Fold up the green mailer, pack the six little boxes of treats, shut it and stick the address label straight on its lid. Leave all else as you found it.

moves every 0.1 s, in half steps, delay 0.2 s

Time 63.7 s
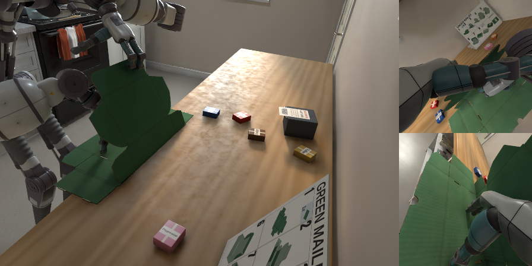C532 R445634450523594473578499562119t522486652i529625655m506630655e323605384 L443579480509600499426507566075t650492572i533398630m507395638e472557596

Ri500490503
R499508497i501489503
Ri501491502
hold
Ri501493501
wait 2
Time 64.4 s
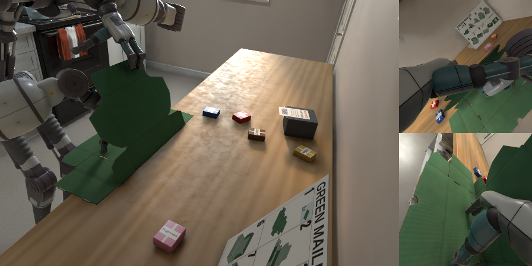C532 R445634450523594473578499562119t522486652i529623655m506630655e323605384 L443579480509600499426507566075t650492572i533398630m507395638e472557596

Ri502492502
Ri502491502
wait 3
Ri501491502 L528488486
Ri501490502 L556476474
L570472468
L571476466e504482497
L572482464
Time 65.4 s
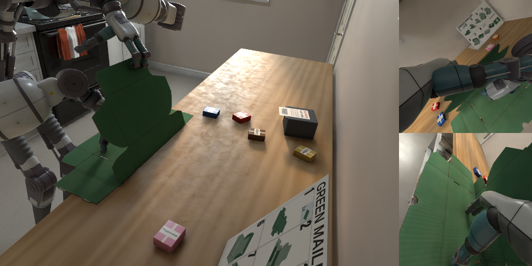C532 R445634450523594473579498562119t522486652i529622655m506630655e323605384 L450576476509600499426507566074t650492572i533399630m507395638e472555596

Ri501490502 L574486465
L574494465
Ri502490502 L574498465e503494490
L573504467498500499500
L569506470
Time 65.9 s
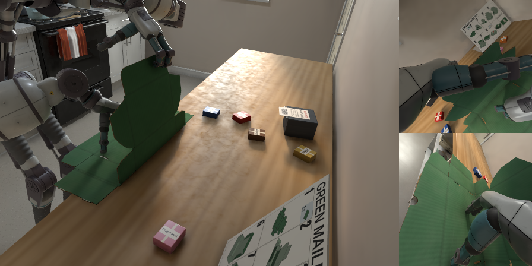C532 R445633450523594473579498562119t522486652i529621656m506630655e323604384 L470572467508600500426506567074t650492572i533399630m507395638e473552592

L543506480
L516504493
hold
hold
hold
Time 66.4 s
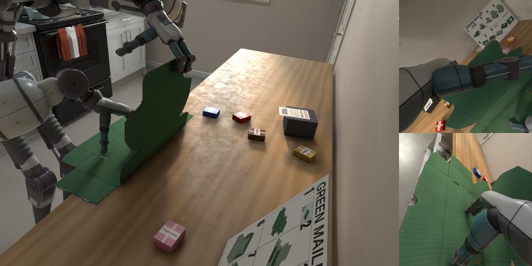C532 R446633450523594474579498562119t522486652i530621656m506630655e323604384 L481573462508600499426507566074t650492572i533399630m507395638e473552591

hold
Ri501491502 L501500498
hold
Ri501492502
hold
Ri501493501
Ri501494501
Ri502495501
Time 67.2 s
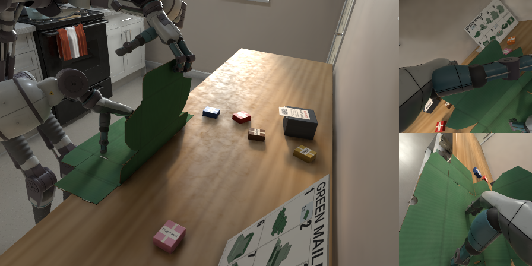C532 R445633450523594473579498562119t522486652i530621656m506630655e323604384 L481573462509600499426507566074t650492572i533399630m507395638e473552591

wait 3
Ri501495501
hold
Ri501496501
hold
Ri502496501
hold
hold
Ri502497501
hold
Ri502497500
Ri502498500
hold
Ri501496501
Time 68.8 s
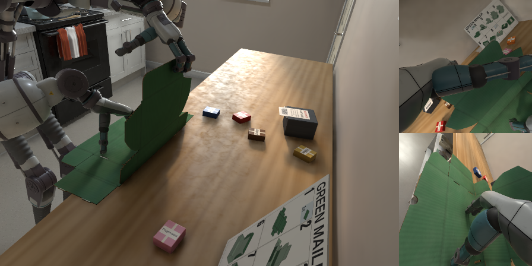C532 R445633450523594473579498562119t522486652i530622655m506630655e322604384 L481573462509600499426507566074t650492572i533399630m507395638e473552591

Ri501495502
Ri501494502
Ri501496501 L520498509498506499500
Ri502498500 L551494523496516500500
Ri502498500 L567494544496522500500
Ri502498500 L564498558494524499500e484500587
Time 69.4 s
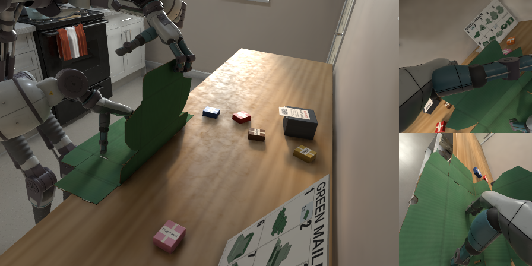C532 R445634450523594473578498562119t522486652i530622656m506630655e323604384 L484572463509600498428508569074t650492572i533399630m507395638e473553595

L552504567493524501500
L545508572493524501500
Ri501497501 L541512575492524498500
Ri501496501 L535520577494524499500
Ri501495501 L529524575493522501500e461502583
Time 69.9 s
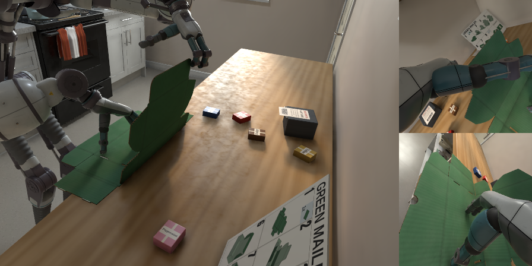C532 R445634450523594473579498562119t522486652i530623655m506630655e323605384 L498573479509599491445512583074t650492572i533399630m507395638e466554619

L523526574493522501500
Ri501495501 L519530574495524502500
Ri501494502 L515536572496524500500
L512538570496524500500
Ri501493502 L507542566495524502500
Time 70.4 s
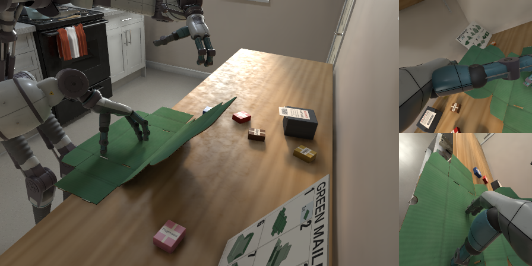C532 R445634450523594473578498562119t522486652i529622655m506630655e322604384 L504579499507598484465518592074t650492572i533399630m507395638e455556639

L503534548495516502500
Ri502494501 L502518522
Ri502495501
Ri502496501 L500500496502500501500
Ri502496501
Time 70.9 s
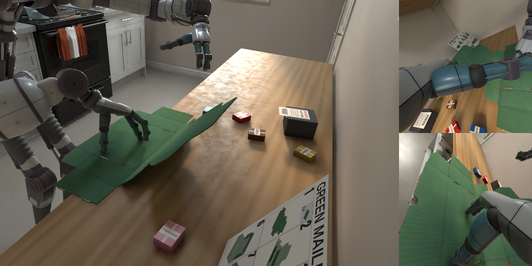C532 R445633450523594473579498562119t522486652i529621656m506630655e323604384 L505587511505598479478522595074t650492572i533399630m507395638e449557648

hold
L502502501
hold
Ri502496501
hold
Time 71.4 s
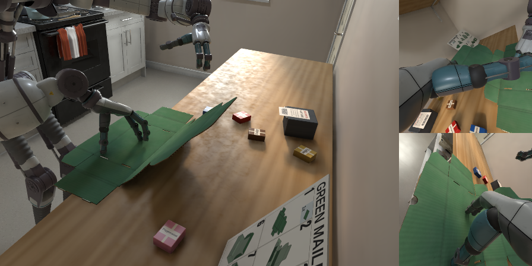C532 R445633450523594473579498562119t522486652i530622656m506630655e323604384 L505587511505598479478521595074t650492572i533399630m507395638e449557647

Ri501497501
Ri501497500
hold
Ri502498500
Ri502497501
Ri502496501
Ri501495501
hold
Ri501494502
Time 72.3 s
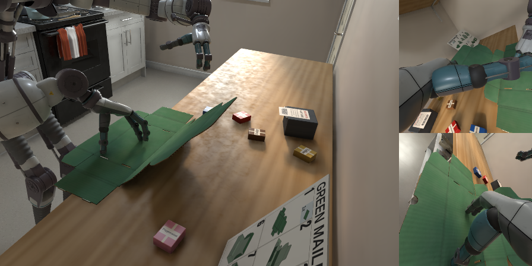C532 R445633450523594473579498562119t522486652i530622655m506630655e323604384 L505587511505598479478521595074t650492572i533399630m507395638e449557647

Ri501493502
hold
hold
hold
Ri502494501
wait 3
Ri501493502
Lt496490510i498506504m499507504
Lt491488519m499503504
Ri502494501 Lt488474523i498507504m499498504
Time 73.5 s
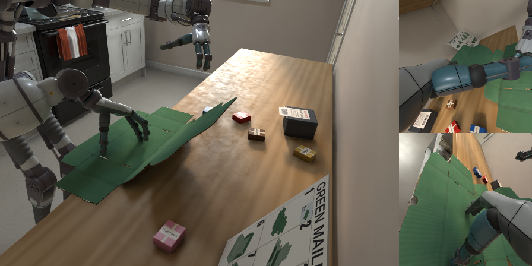C532 R445633450523594473579498562119t522486652i530621656m506630655e323604384 L505587511505598479478521595070t649489574i532400631m507397639e449557647

Ri502495501 Lt488478520i499507503m500493503
Ri502496501 Lt487477516i499507503m500493503
Lt486479513i500507503m500495503
Lt489486509i500507503m500496503
Ri501496501 Lt492491506i500507502m500496503
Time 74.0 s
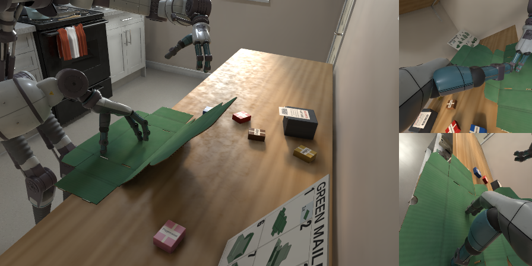C532 R445633450523594473579498562119t522486652i530622656m506630655e323604384 L505587511505598479478521595033t629455605i530412638m506391645e449557647

Ri501497500 Lt495496503i500507502m500496503
Li500503503m500495503
Ri502498500 Lt498499501i500500503m500495502
Ri502495502 Lt499499501i499497503m500495502
Ri501493502 Lt499500501i499497503m500495502
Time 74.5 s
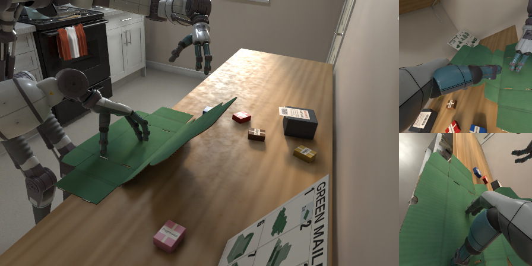C532 R445634450523594473579498562119t522486652i530622655m506630655e323604384 L505587511505598479478521595024t620446612i530419642m506383650e449557647

Ri502496501 Lt500502501i500497503m500495502
Lt501503500i500497503m500495502
Ri502497500 Lt502504500i500496503m500495502
Lt502504500i500496503m500495502
Ri501496501 Li500496503m500495501
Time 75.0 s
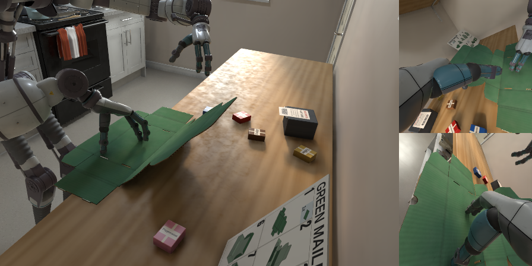C532 R445633450523594473579498562119t522486652i530622655m506630655e323604384 L505587511505598479478521595034t621449613i529413648m506375653e449557647

Ri501493502 Lt500502501i500496503
Ri501492502 Li500495502
Ri501494502 Lt499499501i500495502
Ri501495501 Lt498498501i500495502
Lt497498502i500495502
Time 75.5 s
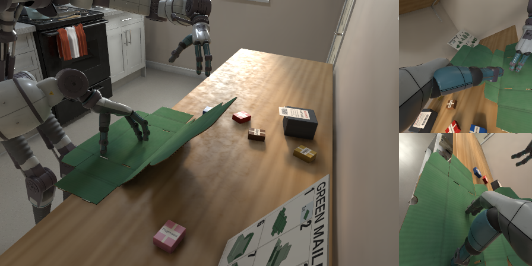C532 R445633450523594473579498562119t522486652i529621656m506630655e323604384 L505587511505598479478521595043t621451614i529406652m506370654e449557647

Ri502496500 Lt495498504i500495502
Ri502496501 Lt494498504i500495501
Ri502494502 Lt494498504i500495501
Ri501493502 Lt495499503i500495501
Ri501495501 Lt496499503i500496501
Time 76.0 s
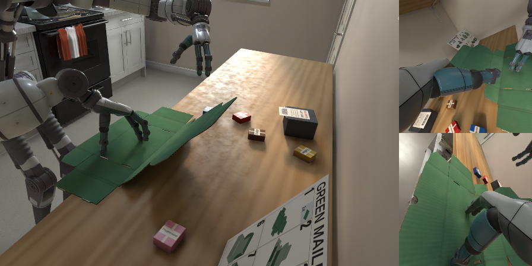C532 R445633450523594473579498562119t522486652i530622656m506630655e323604384 L505587511505598479478521595044t614448619i529397655m506370654e449557647

Li500496501
Ri502496501 Lt498500502i500495501
Li500495500
Li500494500
Ri502496501 Lt499501501i500494500
Ri502497501 Lt500502501
Lt501503501i500495500
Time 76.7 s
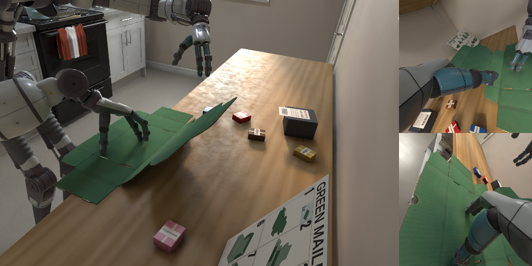C532 R445633450523594473579498562119t522486652i530622656m506630655e323604384 L505587511505598479478521595050t609448623i529385656m506370654e449557647

Ri502497500 Lt502505500i500494499
Ri501498500 Lt503506500i500493499
Ri501498500 Lt503507500i500492498
Ri501497501
Ri501496501 Lt501504501i500497499
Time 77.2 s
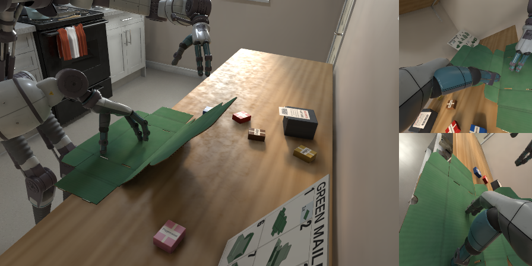C532 R445633450523594473579498562119t522486652i530622655m506630655e322604384 L505587511505598479478521595062t612455624i530375655m506370654e449557647

Lt501504501
Ri502496501 Lt501504501i500499500
Lt500503501
Ri502495501 Lt500503501
hold
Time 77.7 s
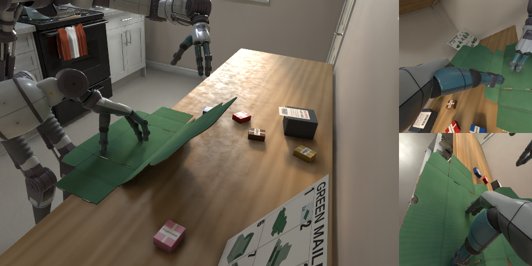C532 R445633450523594473579498562119t522486652i530622655m506630655e323604384 L505587511505598479478521595071t614462625i530371654m506370654e449557647

Lt499501501
hold
Lt499500501
Ri501495501 Lt499500501
Ri501494501 Lt499500501
Lt499500501
Ri501493502 Lt499500501
Ri501492502
Lt499501501
Lt499501501
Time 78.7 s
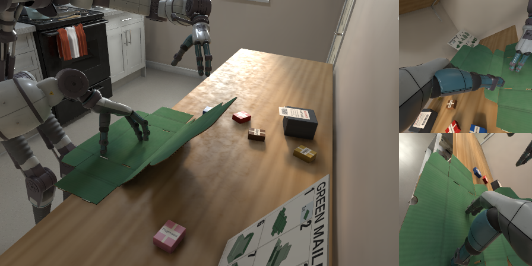C532 R445633450523594473578498562119t522486652i529621656m506630655e323604384 L505587511505598479478521595074t611464628i530370654m506370654e449557647

Lt499501501
Lt499500501
Lt498500501
Ri502492502 Lt498500501
Lt498500501
Lt498499501
Ri502493501
Ri501494501 Lt499500501
Lt499501501
Ri501495501
Lt499502501
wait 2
Ri502494501 Lt499501501
Lt499501501
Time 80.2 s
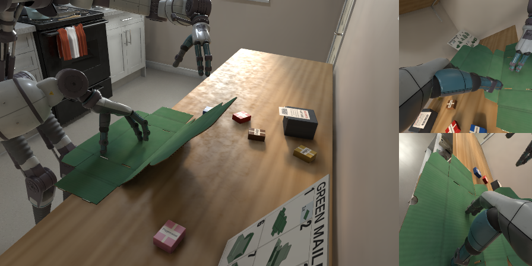C532 R445633450523594473579498562119t522486652i530622655m506630655e323604384 L505587511505598479478521595076t604466633i530370654m506370654e449557647

Ri502493502
Ri501492502 Lt499501501
Ri501493502
Ri501494501 Lt499500501
Ri502495501 Lt499500501
Lt499500501
Ri502496501 Lt499500501
Lt498500501
Lt497501502
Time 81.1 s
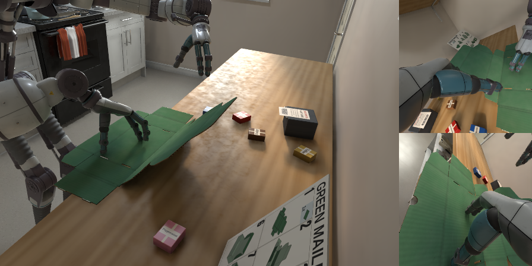C532 R445633450523594473579498562119t522486652i530622656m506630655e323604384 L505587511505598479478521595077t601467636i530370654m506370654e449557647

Lt497500502
Ri501496501
Lt497500501
Ri501497501 Lt497500502
Ri502497500
Lt498499501
Ri502498500 Lt498500501
Lt497501501
Ri502496501 Lt498500501
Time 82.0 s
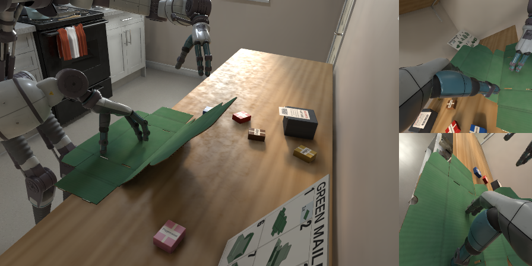C532 R445633450523594473579498562119t522486652i530623655m506630655e323604384 L505587511505598479478521595077t594468640i530370654m506370654e449557647

Ri501495501
Ri501494502 Lt499500501
Lt498499501
Ri501493502 Lt490498504
Lt486497506
Lt484497506
Ri502495501 Lt484497505
